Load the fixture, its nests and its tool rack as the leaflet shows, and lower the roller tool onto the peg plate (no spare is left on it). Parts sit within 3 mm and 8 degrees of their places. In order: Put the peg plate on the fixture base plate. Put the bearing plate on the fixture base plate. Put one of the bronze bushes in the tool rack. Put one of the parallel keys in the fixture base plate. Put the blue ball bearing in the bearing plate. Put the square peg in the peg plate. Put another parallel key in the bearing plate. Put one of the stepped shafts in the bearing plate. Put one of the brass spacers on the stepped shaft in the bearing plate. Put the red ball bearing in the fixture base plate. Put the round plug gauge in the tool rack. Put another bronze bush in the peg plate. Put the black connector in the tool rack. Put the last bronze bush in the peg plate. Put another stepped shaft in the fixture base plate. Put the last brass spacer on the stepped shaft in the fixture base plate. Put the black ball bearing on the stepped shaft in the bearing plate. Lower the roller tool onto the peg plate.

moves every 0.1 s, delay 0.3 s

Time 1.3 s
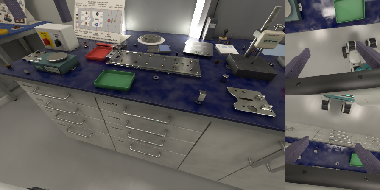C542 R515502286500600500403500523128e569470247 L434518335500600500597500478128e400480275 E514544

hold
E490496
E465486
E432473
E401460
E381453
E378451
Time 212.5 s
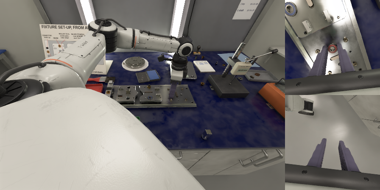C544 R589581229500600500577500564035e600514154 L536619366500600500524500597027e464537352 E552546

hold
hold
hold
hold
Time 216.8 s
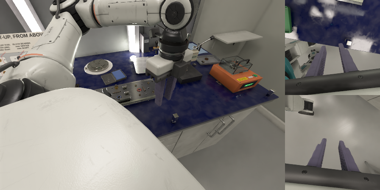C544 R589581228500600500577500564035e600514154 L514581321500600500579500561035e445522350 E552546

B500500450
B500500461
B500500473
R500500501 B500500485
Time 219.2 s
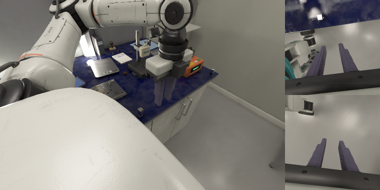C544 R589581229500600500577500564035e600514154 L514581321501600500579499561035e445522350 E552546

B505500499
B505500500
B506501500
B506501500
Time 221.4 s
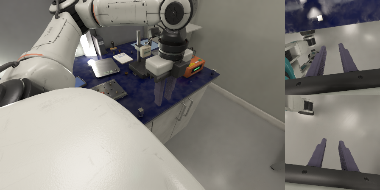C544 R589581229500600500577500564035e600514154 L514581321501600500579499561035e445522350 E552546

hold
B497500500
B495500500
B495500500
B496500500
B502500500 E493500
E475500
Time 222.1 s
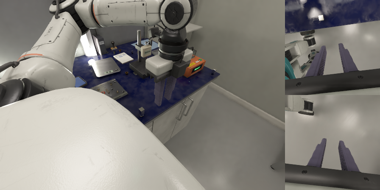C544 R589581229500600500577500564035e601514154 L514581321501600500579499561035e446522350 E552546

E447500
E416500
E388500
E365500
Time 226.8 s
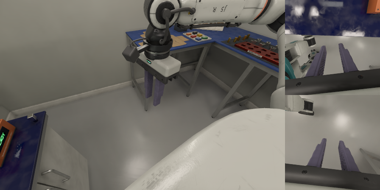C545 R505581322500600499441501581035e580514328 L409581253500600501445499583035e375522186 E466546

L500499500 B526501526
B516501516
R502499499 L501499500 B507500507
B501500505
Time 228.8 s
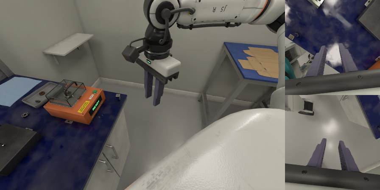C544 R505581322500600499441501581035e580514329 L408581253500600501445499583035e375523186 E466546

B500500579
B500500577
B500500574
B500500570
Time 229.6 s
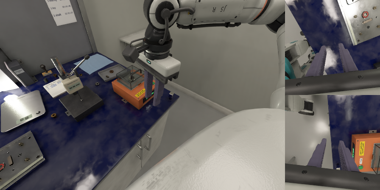C544 R505581322500600499441501581035e580514329 L408581253500600501445499583035e375523186 E466546

R501500500 L500500501 B500500540
B500500533
B500500525
B500500517
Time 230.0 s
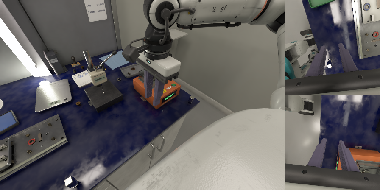C544 R505581322500600499441501581035e580514329 L408581253500600501445499583035e375523186 E466546

R501500500 B500500508
L501500501
hold
L500500500
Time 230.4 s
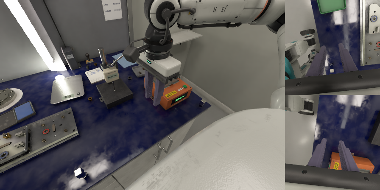C544 R505581322500600500441500581035e580514329 L408581253500600501445499583035e375522187 E466546

hold
hold
hold
R505501501500500500511
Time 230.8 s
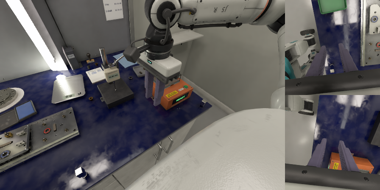C544 R506581322500600500441500581035e580514328 L409581253500600501445499583035e375522187 E466546

R511502503
R517503504
R522504504
R528504505500501500500
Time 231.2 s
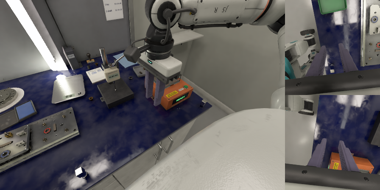C544 R506581322500600500441500581035e581514328 L409581253500600501445499583035e375522187 E466546

R533504507
R535504509
R535505511
R535505512500501499500
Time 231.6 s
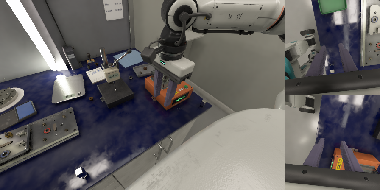C544 R516582324500600500441500581046e591520324 L409581253500600501445499583035e375522187 E466546

R536506512
R536506511
R535505510
R533506509500501499500
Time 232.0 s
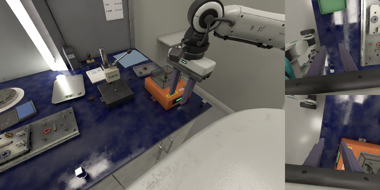C544 R531584329499600499442500581046e605530315 L409581253500600501445499583035e375522187 E466546

R532508510
R532512513e511520480
R531515514
R529516515
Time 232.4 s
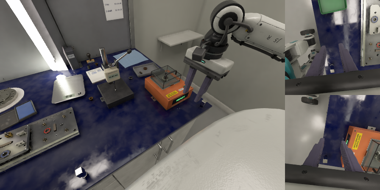C544 R547587334499600499443500582046e614540305 L409581253500600501445499583035e375522187 E466546

R527516515
R523514512
R519512509
R515510507
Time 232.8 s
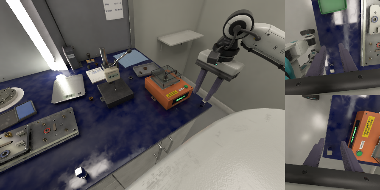C544 R560593340500600499443501582046e618547296 L409580253500600501445499583035e375522187 E466546

R510507505
R505504503
hold
hold
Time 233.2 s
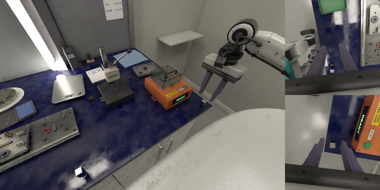C544 R569598344500600499443501582046e620549292 L409580253500600501445499583035e375522187 E466546

hold
R501501501500499500495
R502504502
R504507504500497500500
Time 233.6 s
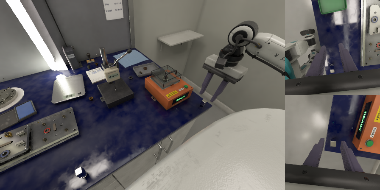C544 R570599345500600499443501582046e620549291 L409580253500600501445499583035e375522187 E466546

R505510505500496500495
R506513506500496500495
R506516507501496500500
R504518505501497500500
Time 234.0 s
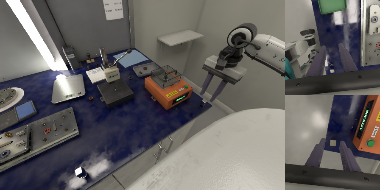C544 R572602346500600499440501580037e620549291 L409580253500600501445499583035e375522187 E466546

R502517503
R501515502
R500513501
R500510500
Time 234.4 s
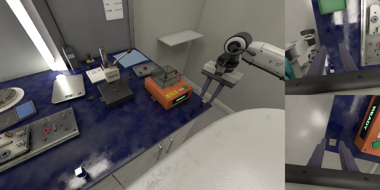C544 R574609349500600500436500577036e621549290 L409580253500600501445499583035e375522187 E466546

R500508499
hold
R500501500
hold
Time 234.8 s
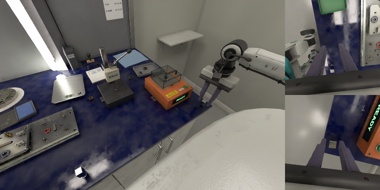C544 R574614349500600500436500577036e621549290 L409580253500600501445499583035e375522187 E466546

hold
R500500500500500500495
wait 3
R500500500500500500495
hold
R500500500500500500495
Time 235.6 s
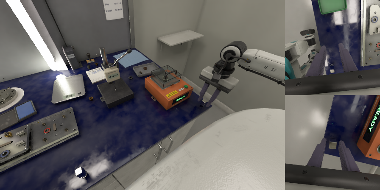C544 R574615349500600500436500577032e621549290 L409580253500600501445499583035e375522187 E466546

hold
R500500500500500500495
hold
R500500500500500500495
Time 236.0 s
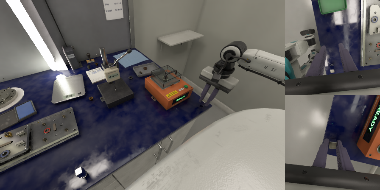C544 R574615349500600500436500577022e621549290 L409580253500600501445499583035e375522187 E466546

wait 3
R500494500
R501487500
R500478499
R499472498
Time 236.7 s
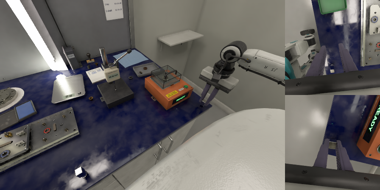C544 R574615349500600500436500577019e621549290 L409580253500600501445499583035e375522187 E466546

R499465499e497501506
R498460499
R492460498499502500500
R485463496499505500500
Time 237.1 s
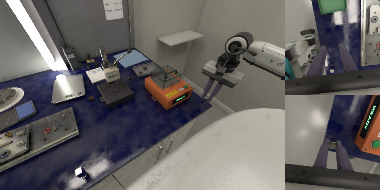C544 R574606348500600500436500577019e621548290 L409580253500600501445499583035e375522187 E466546

R474471494499510500500
R465480492500514500500
R462489492500515500500
R461495493500516501500
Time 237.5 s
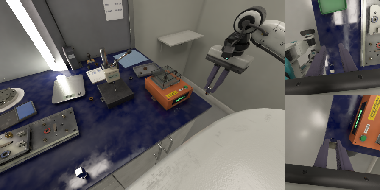C544 R570589347500600500439500579019e619546295 L409581253500600501445499583035e375523187 E466546

R462499494499517501500
R463500494499516501500
R462499494500516501500
R460498494500517501500
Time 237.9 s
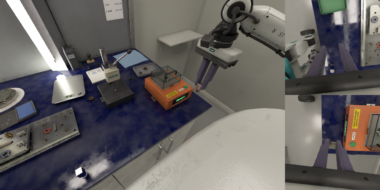C544 R554583344500600500459500591019e614540305 L409581253500600501445499583035e375522187 E466546

R459497494500517500500
R458496494500516500500
R459497494500516501500e472481520
R461499494500516501500
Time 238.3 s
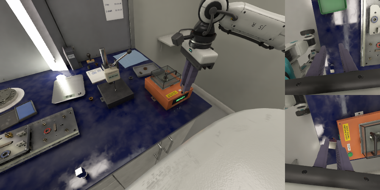C544 R537583341500600499483501599019e605532315 L409581253500600501445499583035e375522187 E466546

R463498494501517501500
R464497493500516501500
R468498494500514501500
R474499495500511500500
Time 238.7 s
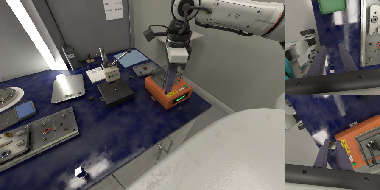C544 R519581338500600499508501600019e592523325 L409580253500600501445499583035e375522187 E466546

R480499497500509501500
R486499497500506501500
R493499498
R498500499500501500500
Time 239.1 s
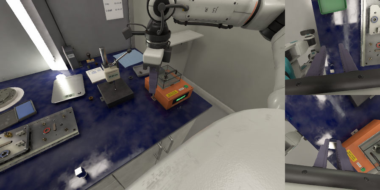C544 R505580335500600499529501596019e580518330 L409580253500600501445499583035e375522187 E466546

R500500500
hold
hold
B500500504
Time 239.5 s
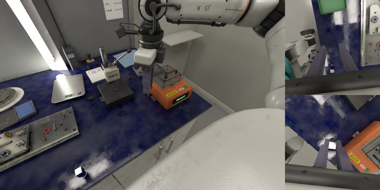C544 R501580334500600499535501594019e576517331 L409580253500600501445499583035e375522187 E466546

B500500510
B500500518
B500500526
R499500500 B500500533
B500500539
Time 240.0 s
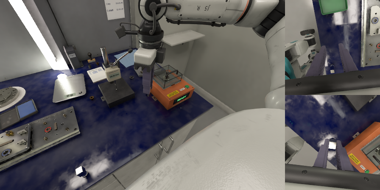C544 R501580334500600499535501594019e576517331 L408580253500600501445499583035e375522187 E466546

L500500499 B500500545
B500500552
R499499500 B500500558
B500500563
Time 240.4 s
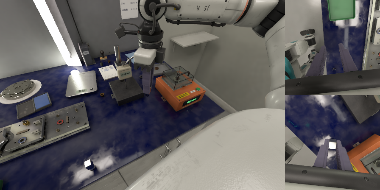C544 R501580334500600499535501594019e576517331 L409580253500600501445499583035e375522187 E466546

L499500500 B500500567
B500500571
L500500499 B500500575
B500500577
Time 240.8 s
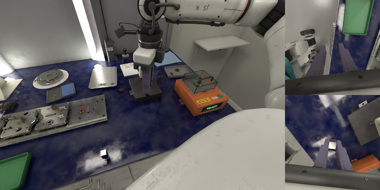C544 R501580334500600499535501594019e576517331 L409580253500600501445499583035e375522186 E466546

B500500579
B500500581
R500500500501499501500 B500500582
B500500582
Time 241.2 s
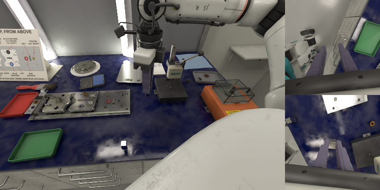C544 R501580334500600499535501594019e576517331 L408580253500600501445499583035e375522186 E466546

R500500500500500500500 B500500582
B500500580
B500500578
L500500500 B500500575
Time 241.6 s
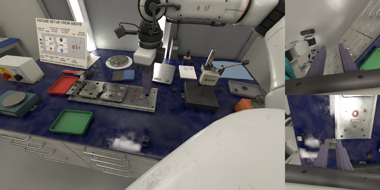C544 R501580334499600500534500594019e576517331 L408580253500600501445499583035e375522186 E466546

B500500572
B500500568
B500500564
B500500559
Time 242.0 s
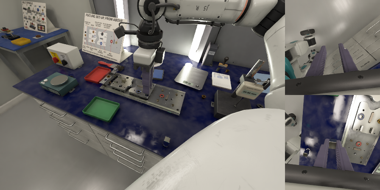C544 R501580334500600499534501594019e576517331 L408580253500600501445499583035e375522186 E466546

B500500553
B500500547
R501500500 B500500541
L500500501 B500500535
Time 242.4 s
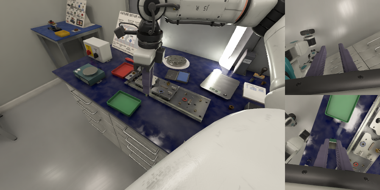C544 R501580334500600499534501594019e576517331 L408580253500600501445499583035e375522186 E466546

B500500528
B500500520
B500500512
R501499500 L501500501 B500500505
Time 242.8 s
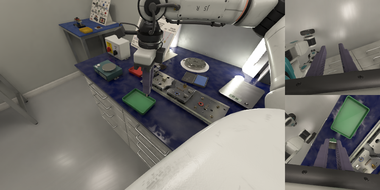C544 R501580334500600499534501594019e576517331 L408580253500600501445499583035e375522186 E466546

hold
hold
R500500500
hold
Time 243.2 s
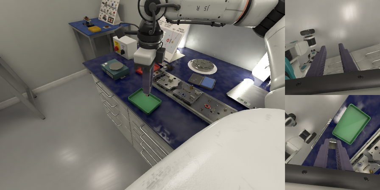C544 R501580334500600500534501594019e576517331 L409580253500600501445499583035e375522187 E466546

hold
R501500506500501500500
R502501512500502500500
R504503518500504500500
R505505523500505500500
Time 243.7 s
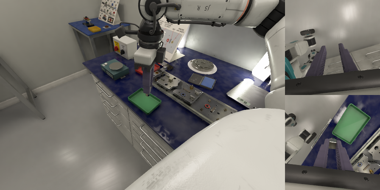C544 R501580335499600500534501594019e576517331 L409580253500600501445499583035e375522187 E466546

R505506527500506500500
R506506532501507500500
R507506535501507500500
R508505536501507500500
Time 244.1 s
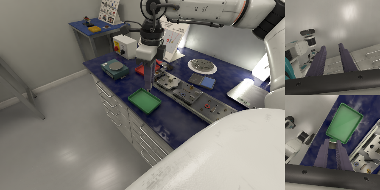C544 R503582343499600499540501592019e577519331 L409580253500600501445499583035e375522187 E466546

R507505536501508500500
R506505536501508500500
R506505536501507500500
R507505537501507500500
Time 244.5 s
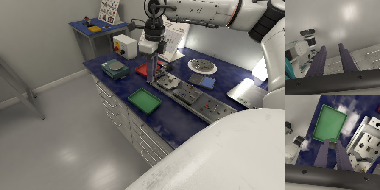C544 R506584359499600499550501586019e577521332 L409580253500600501445499583035e375522187 E466546

R507505537501508500500e486499504
R508504537500508500500e484499505
R507503536501507500500
R507505534501507500500
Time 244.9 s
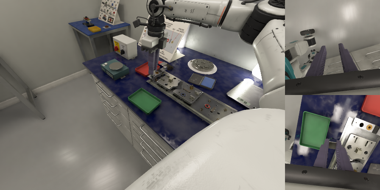C544 R509586375499600499560501580019e572522334 L409580253500600501445499583035e375522187 E466546

R508507534501508500500
R508508534501507500500
R504512526501504499500
R500516518
